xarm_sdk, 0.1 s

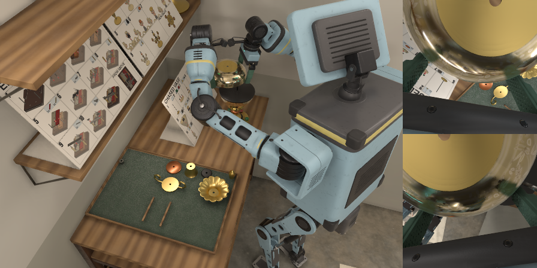R 472 -5 403, 8 14 -99, 88 -47 0, 110. L 541 127 404, -7 -14 -99, -89 46 0, 110. Base. Camera -314 858 1274, 53 -42 -74, -63 -78 -1
right.set_servo_cartesian([471.6, -5.0, 402.6, 179.8, -8.9, 62.2])
right.set_gripper_position(850)
left.set_servo_cartesian([540.7, 127.5, 403.5, -180.0, -9.0, -117.3])
left.set_gripper_position(850)
base.move(0.0, 0.0, 0.0)

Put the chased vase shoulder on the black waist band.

right.set_servo_cartesian([473.9, 0.3, 403.5, 179.7, -10.2, 61.9])
right.set_gripper_position(847)
left.set_servo_cartesian([537.4, 120.1, 404.3, -179.8, -10.2, -118.2])
left.set_gripper_position(846)
base.move(1.1, -2.6, -1.4)
